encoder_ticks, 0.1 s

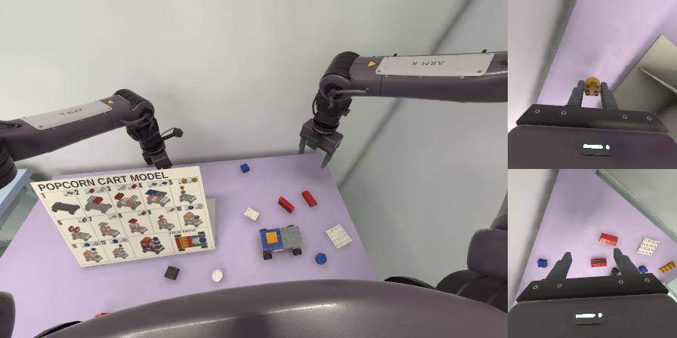R joints 117 42 -127 96 -70 18 13, 516 -252 185, 0 0 -100, -79 -61 0, 80. L joints 95 33 -116 68 -70 12 -118, 584 263 94, 0 0 -100, -90 -44 0, 30. Torso joints 718. Base. Camera 131 -9 661, 60 -7 -80, -12 -99 0
3382,2521,598,3137,1257,2253,2197,80,3125,2428,731,2823,1257,2185,709,30,718,0,0,2048

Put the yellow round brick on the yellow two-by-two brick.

3368,2518,592,3118,1265,2248,2185,80,3120,2350,753,2825,1242,2179,746,18,718,0,0,2048
